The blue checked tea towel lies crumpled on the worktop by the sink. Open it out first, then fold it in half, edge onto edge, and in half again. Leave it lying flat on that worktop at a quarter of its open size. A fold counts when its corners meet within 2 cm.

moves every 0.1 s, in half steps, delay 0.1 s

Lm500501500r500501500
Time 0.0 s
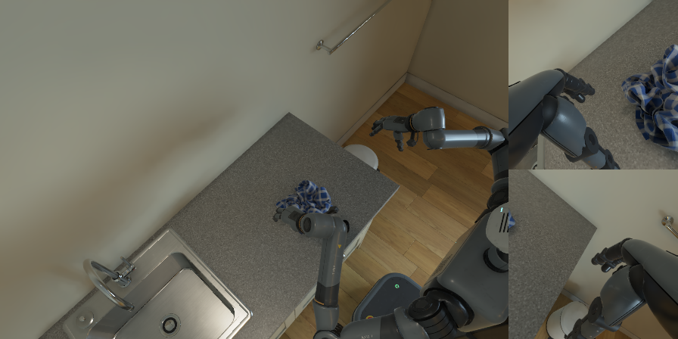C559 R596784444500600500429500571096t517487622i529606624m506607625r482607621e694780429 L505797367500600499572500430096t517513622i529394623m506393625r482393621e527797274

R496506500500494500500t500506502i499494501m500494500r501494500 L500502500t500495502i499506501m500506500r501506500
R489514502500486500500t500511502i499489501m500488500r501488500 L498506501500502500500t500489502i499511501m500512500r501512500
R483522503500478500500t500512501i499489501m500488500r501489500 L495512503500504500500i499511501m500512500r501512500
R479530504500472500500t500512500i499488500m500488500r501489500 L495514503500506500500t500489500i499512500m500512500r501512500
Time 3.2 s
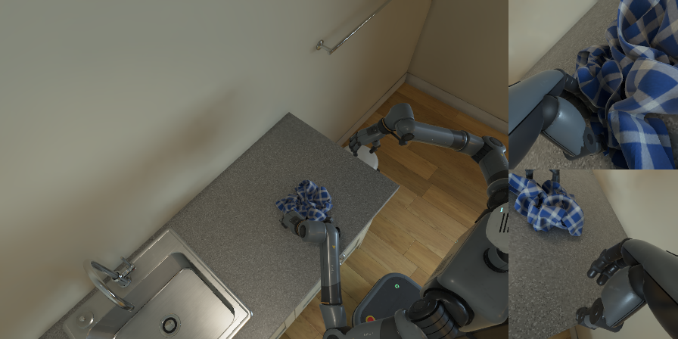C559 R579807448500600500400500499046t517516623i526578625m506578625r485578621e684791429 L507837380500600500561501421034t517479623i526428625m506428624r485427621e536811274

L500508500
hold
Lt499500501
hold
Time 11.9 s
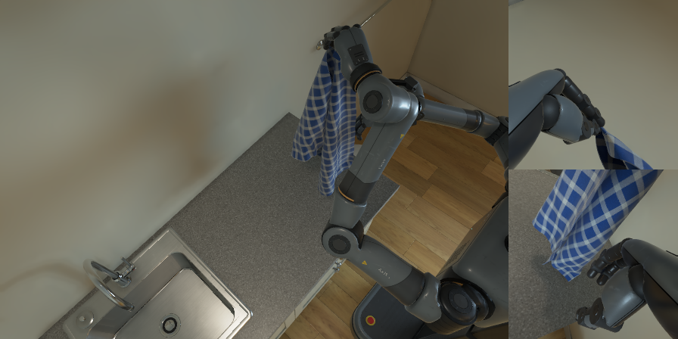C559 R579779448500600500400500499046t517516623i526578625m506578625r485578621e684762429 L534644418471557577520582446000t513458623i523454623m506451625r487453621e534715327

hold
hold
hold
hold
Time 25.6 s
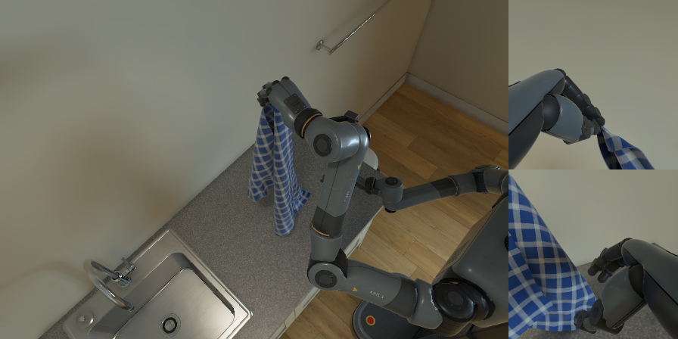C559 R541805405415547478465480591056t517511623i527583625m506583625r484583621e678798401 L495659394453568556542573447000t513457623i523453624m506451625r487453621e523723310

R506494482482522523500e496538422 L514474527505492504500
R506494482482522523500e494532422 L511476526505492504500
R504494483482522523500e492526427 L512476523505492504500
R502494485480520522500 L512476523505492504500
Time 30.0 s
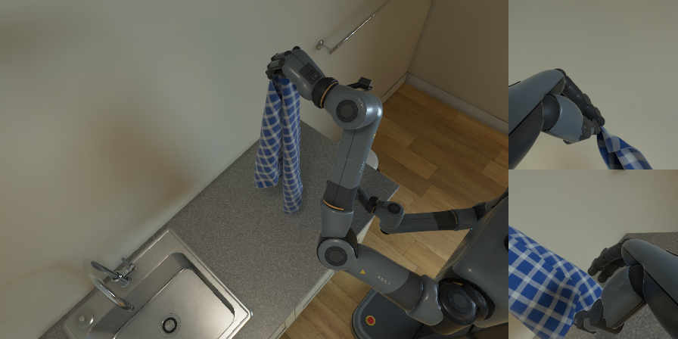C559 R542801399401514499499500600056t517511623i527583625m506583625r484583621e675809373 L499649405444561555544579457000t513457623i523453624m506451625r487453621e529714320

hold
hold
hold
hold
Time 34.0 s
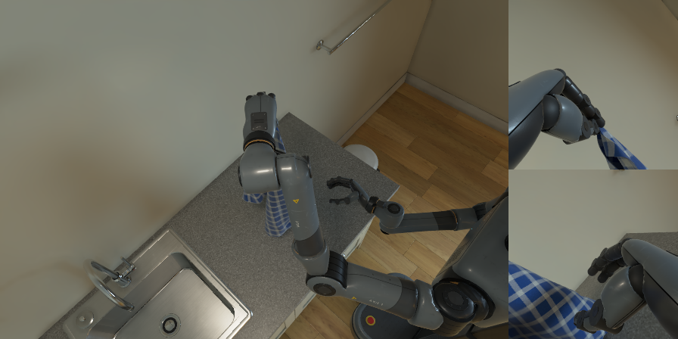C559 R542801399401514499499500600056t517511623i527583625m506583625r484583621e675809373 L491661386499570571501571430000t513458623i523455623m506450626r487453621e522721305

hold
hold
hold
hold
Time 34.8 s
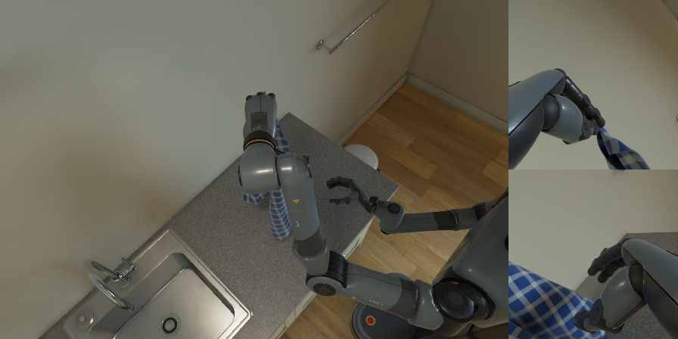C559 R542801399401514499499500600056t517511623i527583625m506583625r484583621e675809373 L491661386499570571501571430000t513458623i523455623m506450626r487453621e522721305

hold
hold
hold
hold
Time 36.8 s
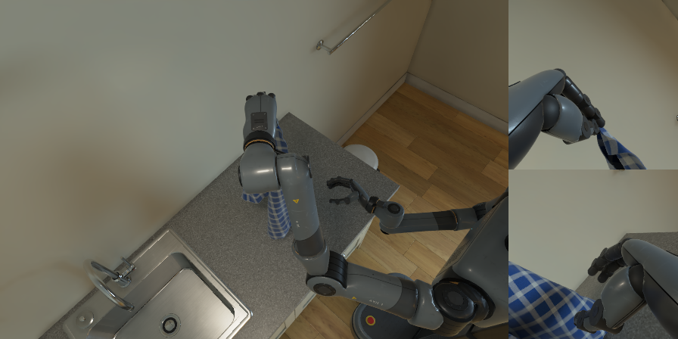C559 R542801399401514499499500600056t517511623i527583625m506583625r484583621e675809373 L491661386499570571501571430000t513458623i523455623m506450626r487453621e522721305

hold
hold
hold
hold
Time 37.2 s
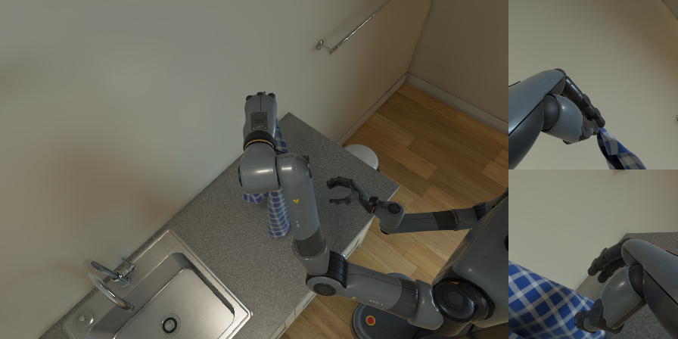C559 R542801399401514499499500600056t517511623i527583625m506583625r484583621e675809373 L491661386499570571501571430000t513458623i523455623m506450626r487453621e522721305

hold
hold
hold
hold
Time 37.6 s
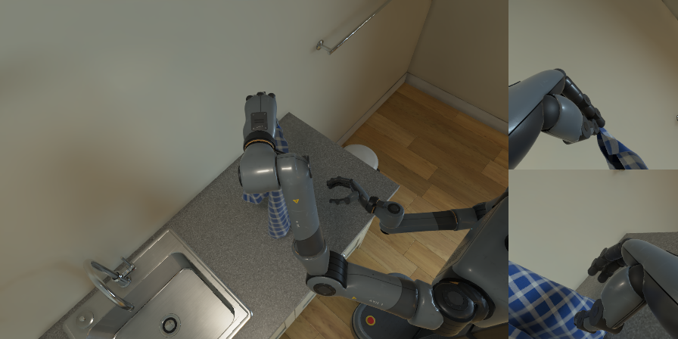C559 R542801399401514499499500600056t517511623i527583625m506583625r484583621e675809373 L491661386499570571501571430000t513458623i523455623m506450626r487453621e522721305

hold
hold
hold
hold
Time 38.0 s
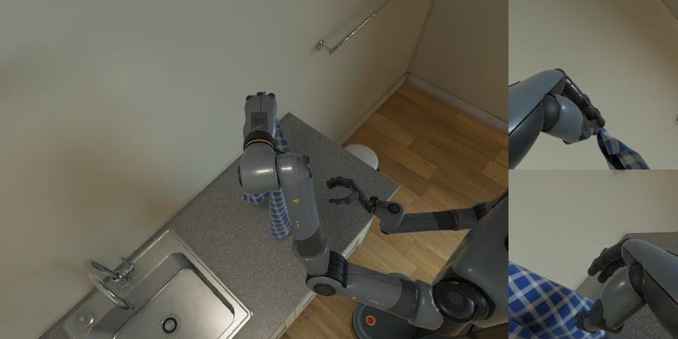C559 R542801399401514499499500600056t517511623i527583625m506583625r484583621e675809373 L491661386499570571501571430000t513458623i523455623m506450626r487453621e522721305

hold
hold
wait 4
R494504501500492500500t500502500i500499500m500499500r500499500e500502496
R485508502500482500500t500506500i499493500m500495500r501493500e497502495
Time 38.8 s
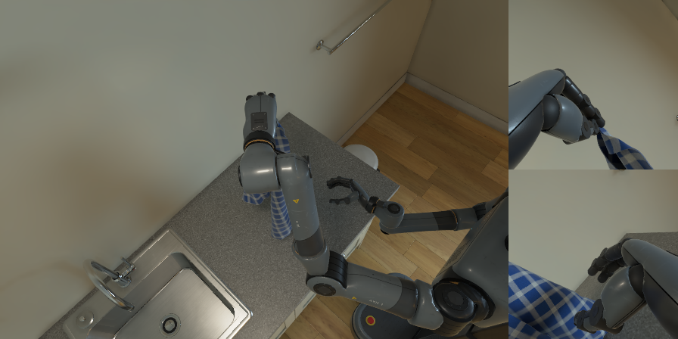C559 R542801399401514499499500600056t517511623i527583625m506583625r484583621e675809373 L491661386499570571501571430000t513458623i523455623m506450626r487453621e522721305

R476514503501476497500i500495500r500495500e494498513
R470516505501470497500t500505500i500495500m500495500r500495500e491496527 L500500500
R467518504502468499500t500504500i500495500m500495500r500495500e487496529
R467518504502466499500m500495500e483494534
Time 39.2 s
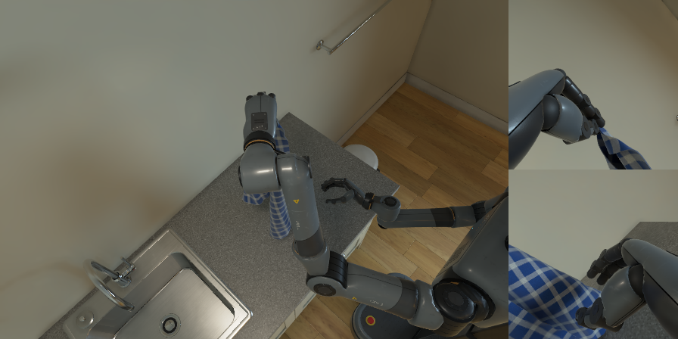C559 R537804399403515482482500598045t517516623i526577625m506578625r485578621e674809375 L491661386499570571501571430000t513458623i523455623m506450626r487453621e522721305

R467518504501466497500t500499500i500499500m500499500e480488543
R467518504501466497500t500506499i500496499m500498499e477484554
R467518504502466499500t500501500i500499500m500499500
R467518504502468499500t500503500i500498500
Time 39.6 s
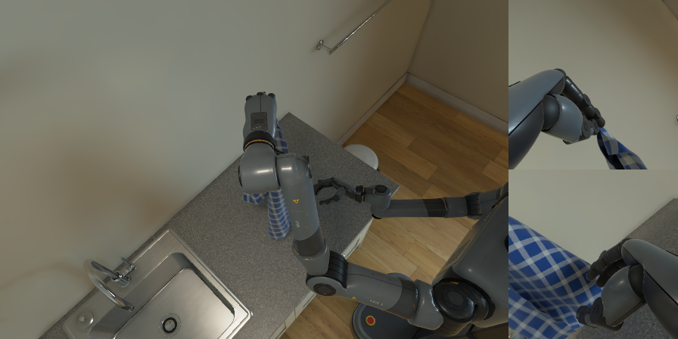C559 R530808399411516458457500590038t517519623i526573625m506574624r485574621e669807384 L491661386499570571501571430000t513458623i523455623m506450626r487453621e522721305

R467518504501468497500t500508499i500495500m500497500
R469518503501470497500t500500501i500501500m500499500
R475514506501476497500m500501500
R483508503501482497500m500501500
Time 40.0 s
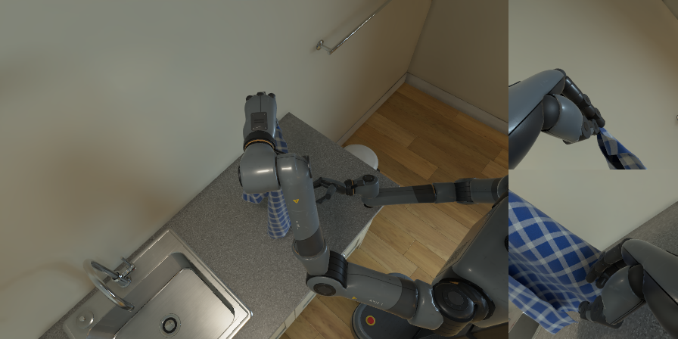C559 R523812399423517438437500578029t517525623i526569624m506572624r485573621e662801396 L491661386499570571501571430000t513458623i523455623m506450626r487453621e522721305

R491504501t500498500
hold
hold
hold
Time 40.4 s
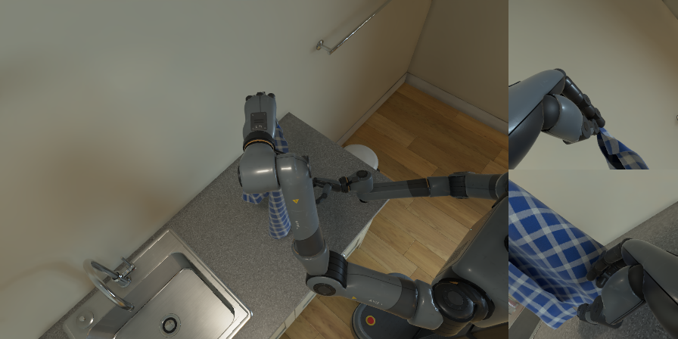C559 R521813399429517432431501572036t517521624i526573625m506573624r485573621e658798399 L491661386499570571501571430000t513458623i523455623m506450626r487453621e522721305

hold
hold
hold
hold
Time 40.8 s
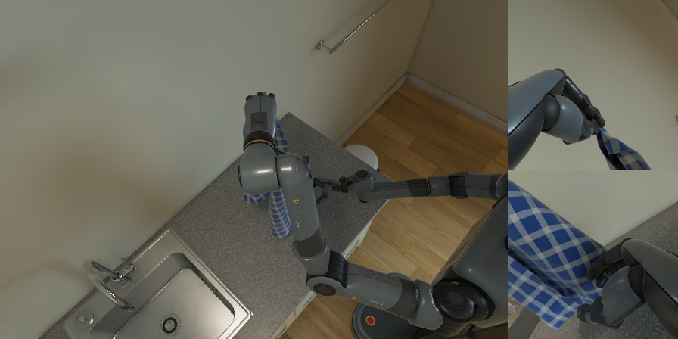C559 R521813399429518432431501572036t517520624i526573625m506573624r485573621e658798399 L491661386499570571501571430000t513458623i523455623m506450626r487453621e522721305

hold
hold
hold
hold
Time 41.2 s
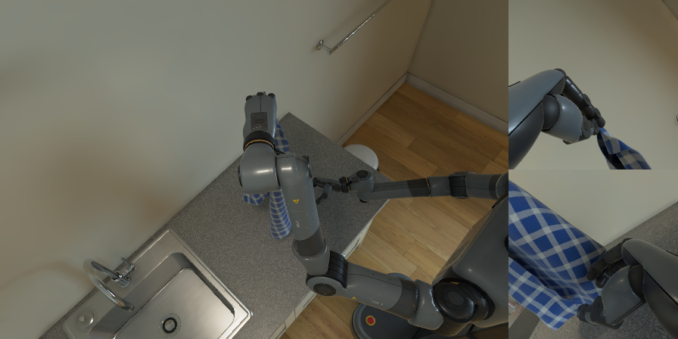C559 R521813399429518432431501572036t517520624i526573625m506573624r485573621e658798399 L491661386499570571501571430000t513458623i523455623m506450626r487453621e522721305

hold
hold
hold
hold
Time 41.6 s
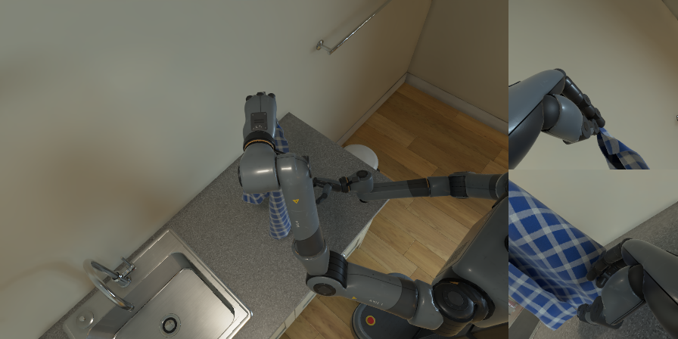C559 R521813399429518432431501572036t517520624i526573625m506573624r485573621e658798399 L491661386499570571501571430000t513458623i523455623m506450626r487453621e522721305

hold
hold
hold
hold
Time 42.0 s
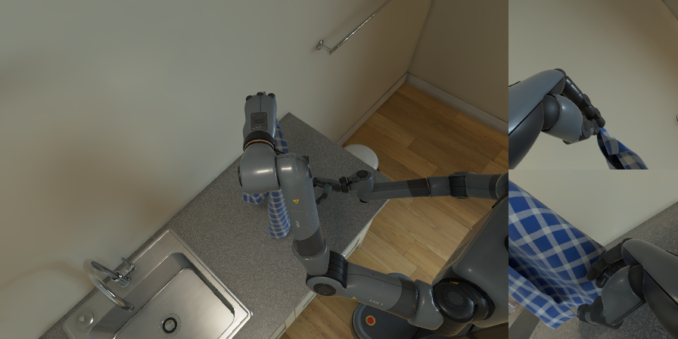C559 R521813399429518432431501572036t517520624i526573625m506573624r485573621e658798399 L491661386499570571501571430000t513458623i523455623m506450626r487453621e522721305

hold
R485504483499500503500
R468508468498500504500
R461510461498500504500
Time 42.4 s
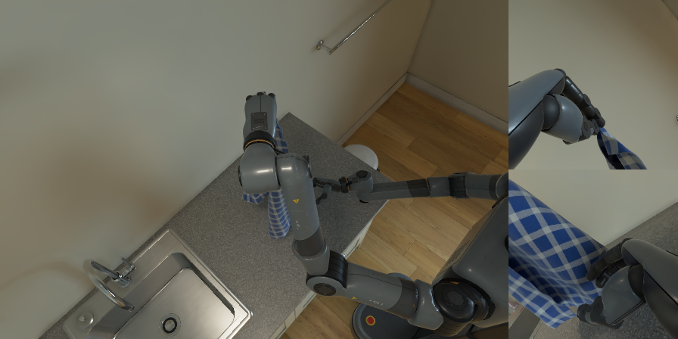C559 R520814398429517432431500572036t517520624i526573625m506573624r485573621e657799398 L491661386499570571501571430000t513458623i523455623m506450626r487453621e522721305

R460510459498500504500
R460512459497500502500
R462512462497500502500
R463510464498500504500
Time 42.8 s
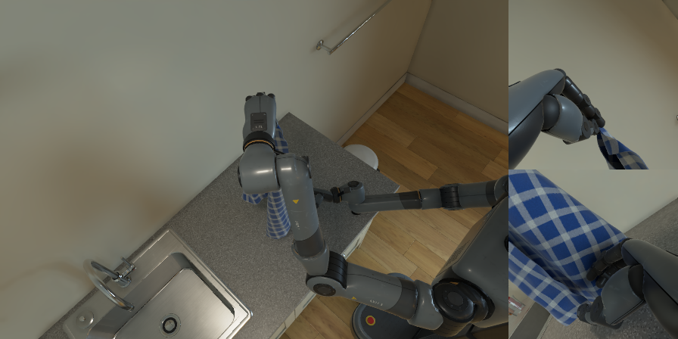C559 R511816389429513431431500572036t517520624i526573625m506573624r485573621e648801388 L491661386499570571501571430000t513458623i523455623m506450626r487453621e522721305

R468508468498502504500
R480504479
hold
hold
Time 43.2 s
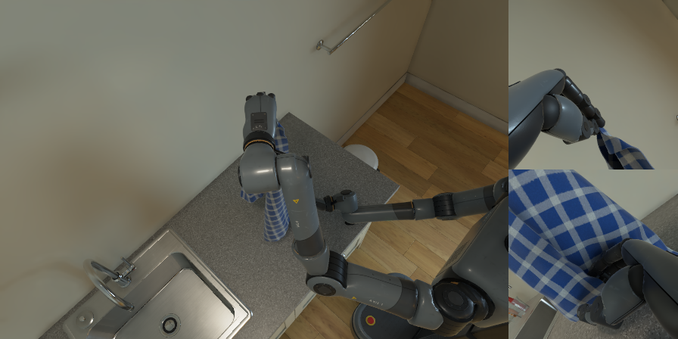C559 R504818382428510431431500572036t517520624i526573625m506573624r485573621e640801380 L491661386499570571501571430000t513458623i523455623m506450626r487453621e522721305

R503500501
hold
hold
hold
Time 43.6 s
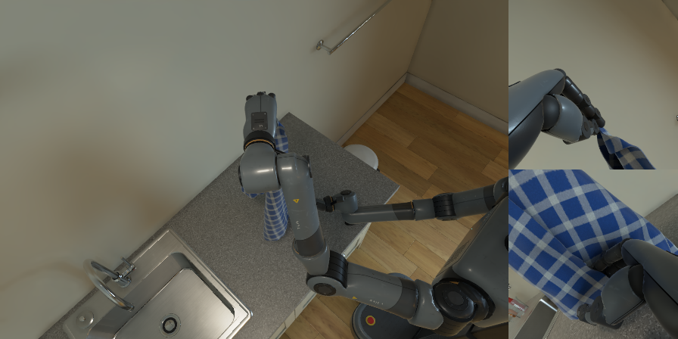C559 R505818383428511432431500573036t517520624i526573625m506573624r485573621e640801380 L491661386499570571501571430000t513458623i523455623m506450626r487453621e522721305

hold
hold
hold
hold
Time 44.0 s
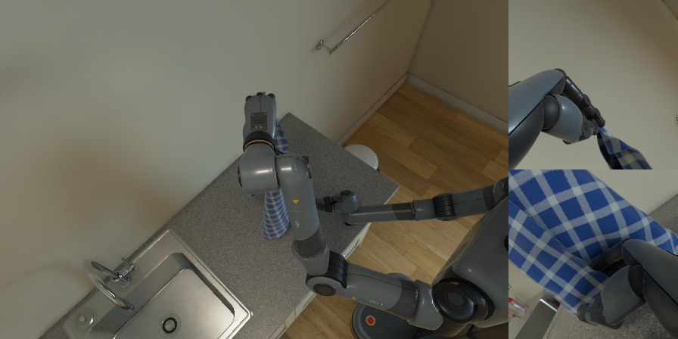C559 R504818382428511432431500573036t517520624i526573625m506573624r485573621e640801380 L491661386499570571501571430000t513458623i523455623m506450626r487453621e522721305

hold
hold
hold
hold
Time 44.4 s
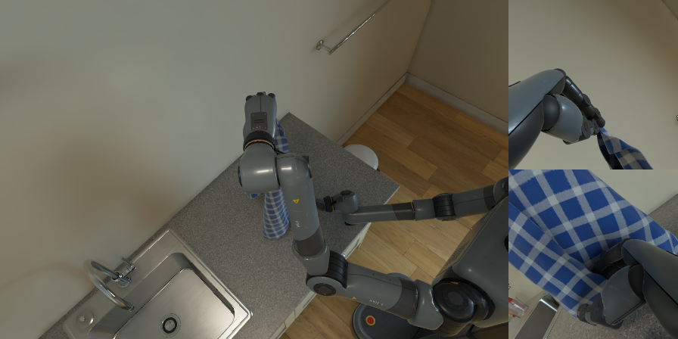C559 R504818382428511432431500573036t517520624i526573625m506573624r485573621e640801380 L491661386499570571501571430000t513458623i523455623m506450626r487453621e522721305

hold
Rt500505500i500496500m500496500r500496500
Rt500506500i500495500m500495500r500494500
Rt500506500m500495500
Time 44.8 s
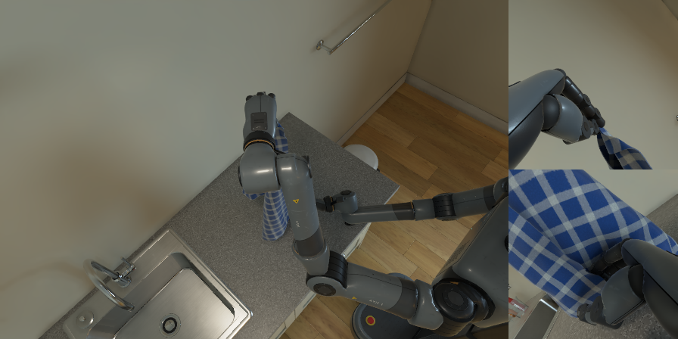C559 R505818382428511432431500573034t517521624i526572625m506572624r485572621e640801380 L491661386499570571501571430000t513458623i523455623m506450626r487453621e522721305

Rt500505500i500495500m500495500r501494500
Rt500504500i500495500m500495500r501494500
Rt500505500i500495500m500495500r501494500
Rt500505500i500495500m500495500r501494500
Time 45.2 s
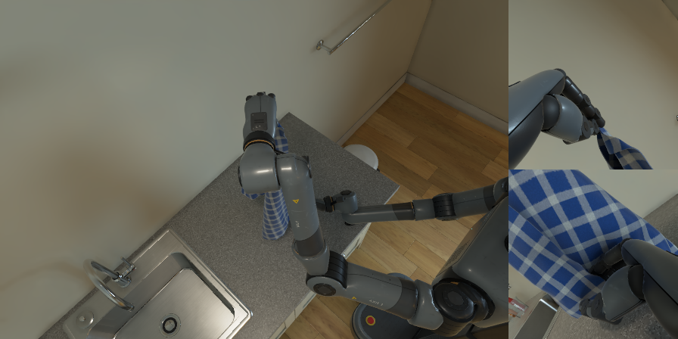C559 R505818382428511432431500572021t517528624i525566625m506565625r486565621e640801380 L491661386499570571501571430000t513458623i523455623m506450626r487453621e522721305

Rt500505500i500495500m500495500r501494500
Rt500505500i500495500m500495500r501494500
Rt500505500i500495500m500495500r501494500
Rt500505500i500495500m500495500r501494499
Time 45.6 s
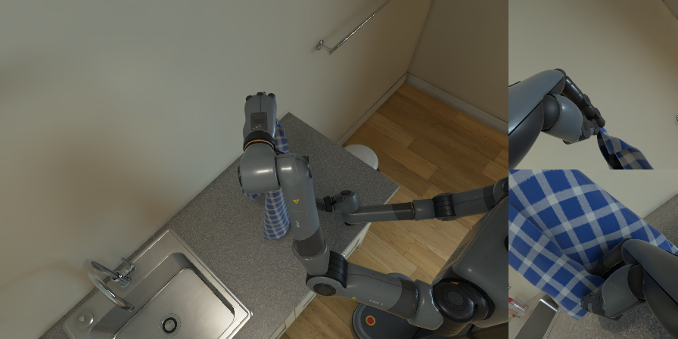C559 R505818382428511432431500573009t517534624i525559625m506559625r487557621e640801380 L491661386499570571501571430000t513458623i523455623m506450626r487453621e522721305

Rt500506500i499495500m500495500r501494499
Rt500506500i499494500m500495500r501494500
Rt500506500i499494500m500495500
Rt500507499i499492498m500494499
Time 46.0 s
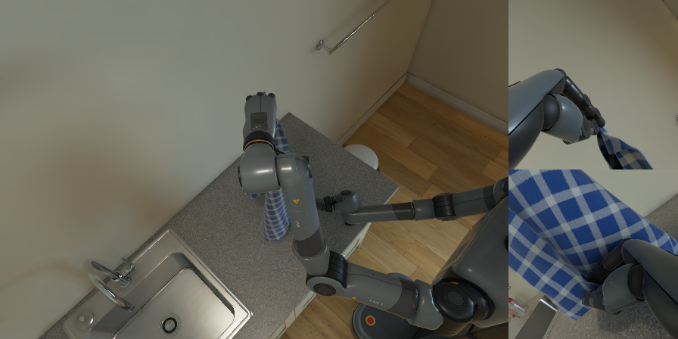C559 R505818382428511431431500572000t517538625i524555626m506554625r487550621e640801380 L491661386499570571501571430000t513458623i523455623m506450626r487453621e522721305

Rt501514496i499491497m500495498
Rt503529489i499485494m500491495
Rt505541481i498479490m500488493
Rt506542480i498478490m500487493
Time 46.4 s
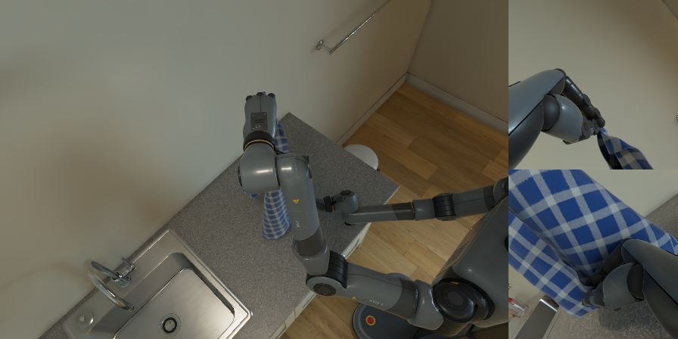C559 R505818382428511432431500573000t516538625i524551625m506552626r487547621e640801380 L491661386499570571501571430000t513458623i523455623m506450626r487453621e522721305

Rt506541480
hold
hold
hold
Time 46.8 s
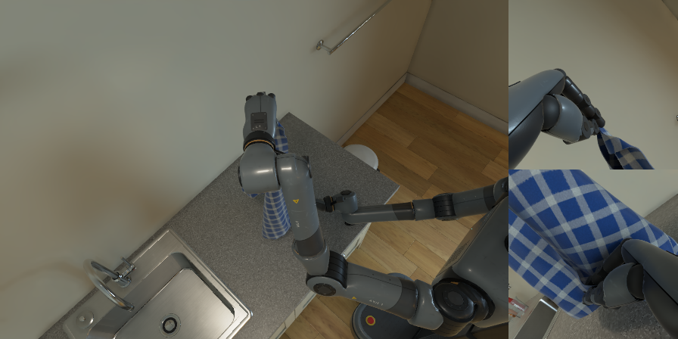C559 R505818382428511432431500573000t516539625i524552625m506553626r487547621e640801380 L491661386499570571501571430000t513458623i523455623m506450626r487453621e522721305

hold
hold
hold
hold
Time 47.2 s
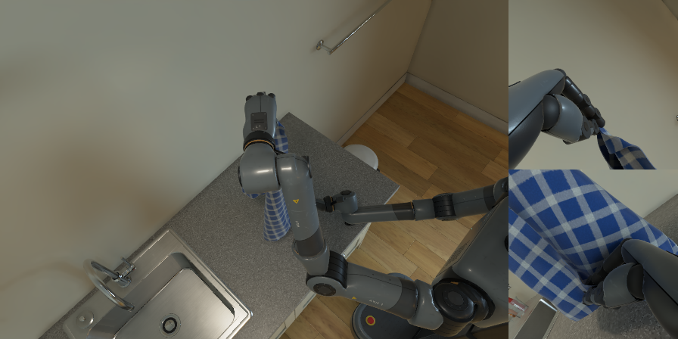C559 R505818382428511432431500572000t516539625i524552625m506553626r487547621e640801380 L491661386499570571501571430000t513458623i523455623m506450626r487453621e522721305

hold
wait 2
R521486515503508498500 L493500497
R545470531510516496500 L487500494500498500500
R564458542514524496500 L483498492503496501500
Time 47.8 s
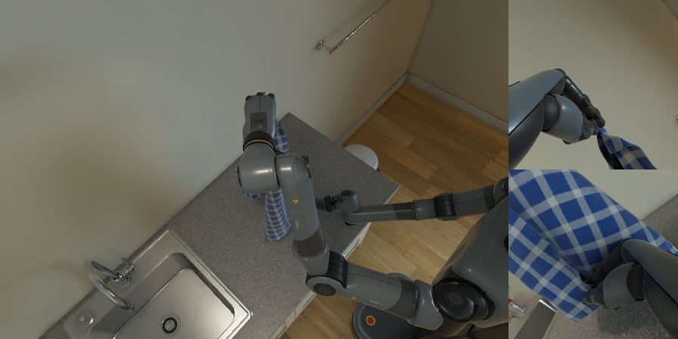C559 R506817384426512433433500574000t516539625i524552625m506553626r487547621e643802381 L490661386499570571501571430000t513458623i523455623m506450626r487453621e522721305

R576450550516530495500 L482498490503494501500
R580448554517532494500 L476500489503494501500
R576446554518532496500 L475500490503494501500
R567446555518532496500 L475500490502494499500
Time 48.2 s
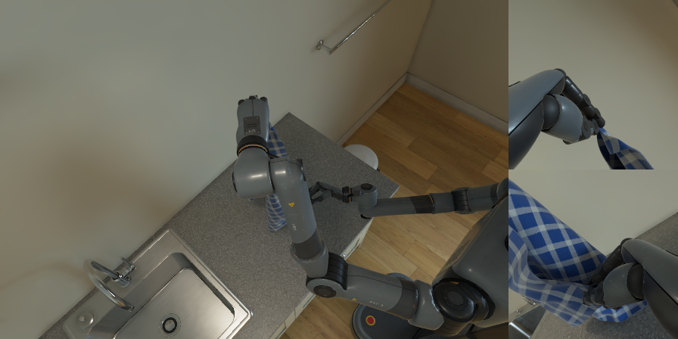C559 R521807396415523452450493586000t516539625i524551625m506553626r487547621e661805388 L486661384496569572503572431000t513458623i523455623m506450626r487453621e522721304

R562444558517530494500e549490526 L475502490502494499500
R551442563521522492500e538476549 L470506490503492501500
R540440567523514488500e527462570 L463510490503490501500
R526438571525502484500e520440596 L451518490504488502500
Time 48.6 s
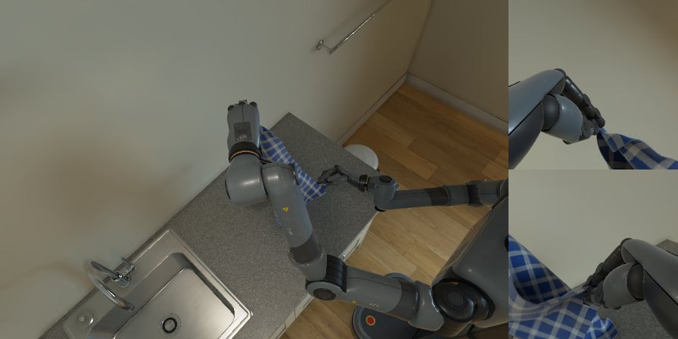C559 R534795409409532475468481593000t516540625i524551625m506553626r487547621e672802394 L480661382493568573507573432000t513458623i523455623m506450626r487453621e521721303

R513434574528492480500e514414614 L443526488504484502500
R503434576527488479500e508394611 L440528488506482501500
R497430578528486478500e501382600 L439528486506484501500
R495430579528486478500e499376585 L440528488504484502500
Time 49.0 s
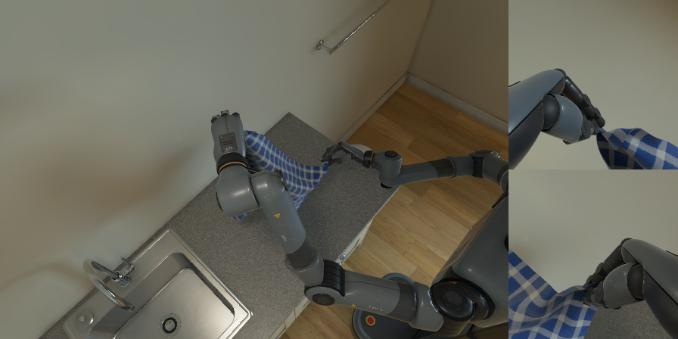C559 R538782426415548481462468587000t516540625i524551625m506553626r487547621e675785417 L468666379484566574513575436000t513457623i523455623m506450626r487453621e520725300

R495428579529488479500e497372570 L442528487503482501500
R495430579529488479500 L444530490503482501500
R493428580528488478500 L444532490504484502500
R489428577528488478500 L445534492504484502500
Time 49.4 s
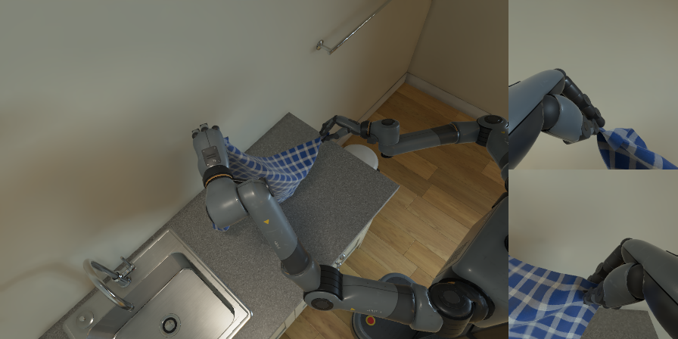C559 R536767443425565485448457574000t515540625i524551625m506553626r487547621e674758432 L455672376474564572521577440000t513457623i523454623m506450626r487453621e520729298

R485426575528490478500 L445538494504482502500
R481424571527498483500 L441546499505478504500
R476420567527506486500 L436556502503472505500
R468420562528512488500e448442497 L432566507503468508500
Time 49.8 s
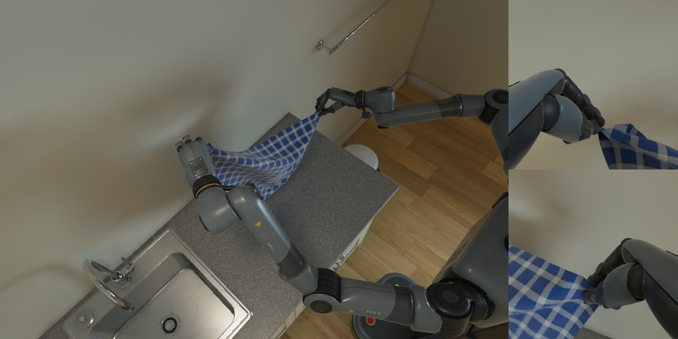C559 R533751460436577496437451560000t515541625i524551625m506553626r487547621e669734436 L442681375463561570527579445000t513457623i523454624m506450626r487453621e519734297

R463418561528516492500e439452493 L429572511503466508500
R459420559526518493500 L431578515504464507500
R458420557526518493500 L433580518504464507500
R457422553528518492500 L436576519503466508500
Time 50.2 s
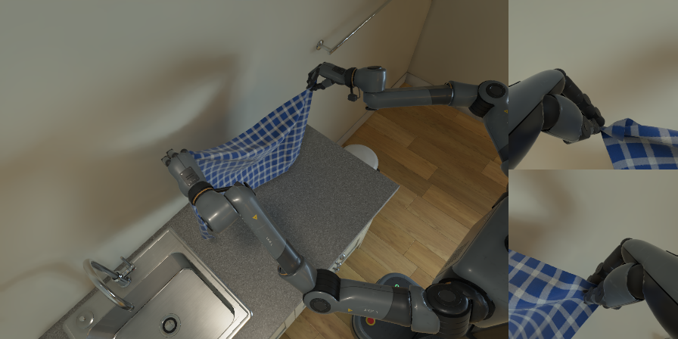C559 R526733475443580518439444556000t515541625i524551625m506553626r487547621e656723434 L426696376444557560535582455000t513457623i523453624m506450626r487453621e520744299

R459426551526516493500 L440572516503466508500
R465438543522514493500 L450560515503472508500
R475454532517510497500 L465544512501480506500
R486478516509506499500 L484522508
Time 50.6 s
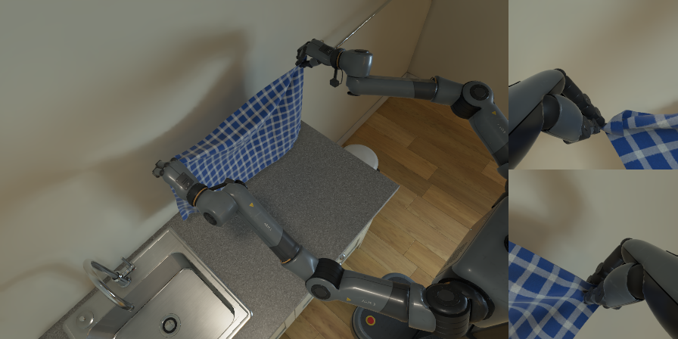C559 R517718486451578538442438552000t515541625i524551625m506553626r487547621e640717429 L412712379428553546540585465000t513456623i523453624m506450626r487453621e524749309

R498492504 L497506502500496500500
hold
L504496500500498500500
hold
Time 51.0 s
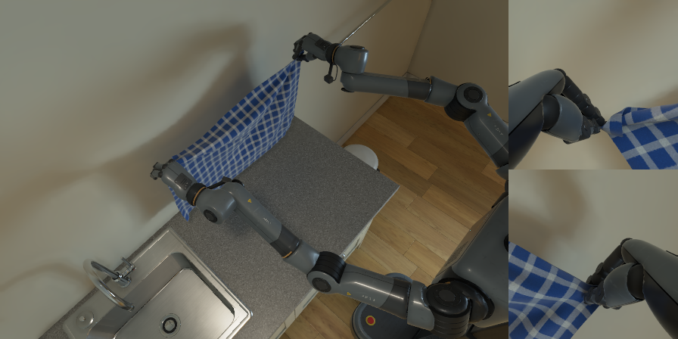C559 R516714489452577542443436551000t515541625i524551625m506553626r487547621e636716427 L410715379426552543541585467000t513456623i523453624m506450626r487453621e525748312

hold
hold
hold
hold
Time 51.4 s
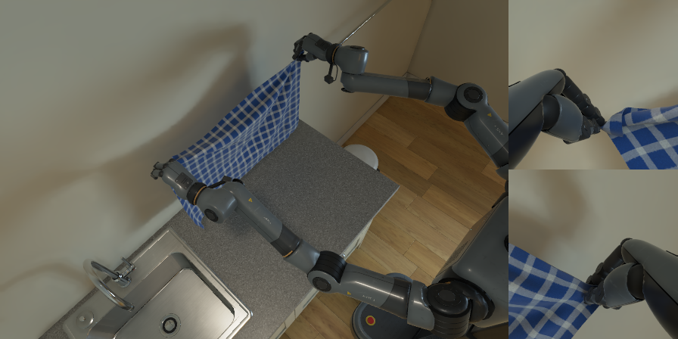C559 R516715489452577542443436551000t515541625i524551625m506553626r487547621e636717427 L410715380426552542541585467000t513456623i523453624m506450626r487453621e525749313

hold
L502498499
hold
hold
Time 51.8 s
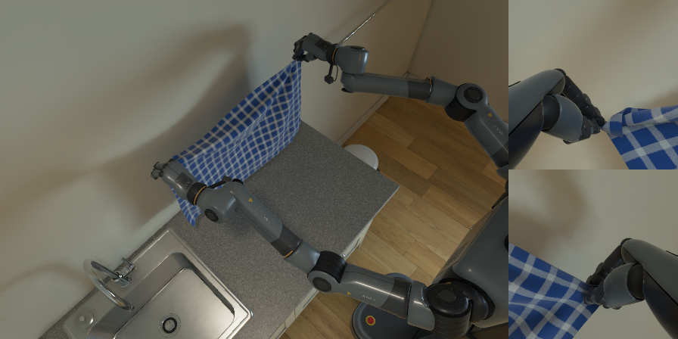C559 R516715489452577542443436551000t515541625i524551625m506553626r487547621e636717427 L410715380426552542541585467000t513456623i523453624m506450626r487453621e525749313

hold
hold
hold
hold
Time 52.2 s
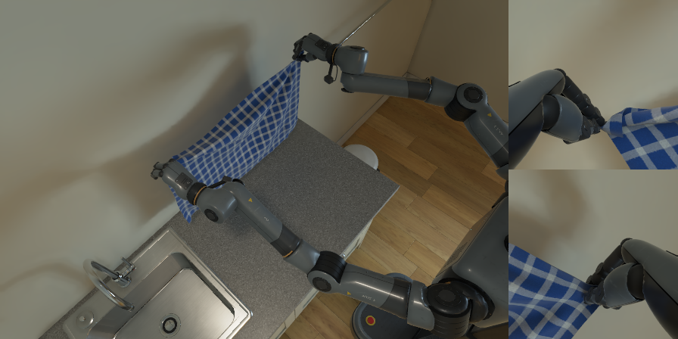C559 R516715489452577542443436551000t515541625i524551625m506553626r487547621e636717427 L410715380426552542541585467000t513456623i523453624m506450626r487453621e525749313

hold
hold
hold
hold
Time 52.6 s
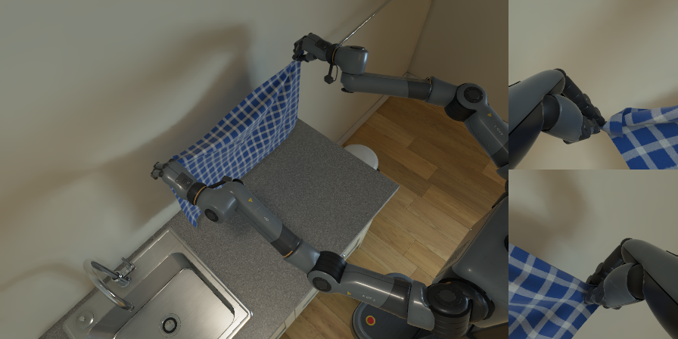C559 R516715489452577542443436551000t515541625i524551625m506553626r487547621e636717427 L410715380426552542541585467000t513456623i523453624m506450626r487453621e525749313

hold
hold
hold
hold
